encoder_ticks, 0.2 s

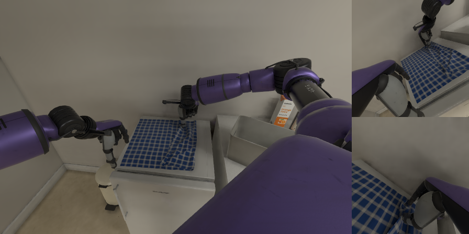R joints 96 62 -115 94 50 -64 93, 816 -681 33, 0 0 -100, 71 -71 0, 20, tips 26 49 218, 27 114 219, 11 76 129, -17 71 116, -37 68 104. L joints 87 10 -95 87 -113 49 -137, 740 -187 113, -10 -10 -99, -71 70 0, 96, tips 26 1 218, 26 -165 220, 11 -76 130, -17 -71 116, -37 -69 104. Torso joints 521. Head -38 34. Camera 113 -55 726, 65 -51 -57, -61 -79 1
3137,2758,736,3117,2612,1319,3109,20,26,49,218,27,114,219,11,76,129,-17,71,116,-37,68,104,3036,2164,969,3035,768,2610,485,96,26,1,218,26,-165,220,11,-76,130,-17,-71,116,-37,-69,104,521,1617,2435

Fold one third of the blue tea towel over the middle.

3134,2759,736,3118,2608,1321,3113,19,26,50,217,27,114,219,11,76,130,-17,71,116,-37,68,105,3036,2164,969,3035,768,2610,485,95,26,1,218,26,-164,220,11,-76,130,-17,-71,115,-37,-69,104,521,1617,2433
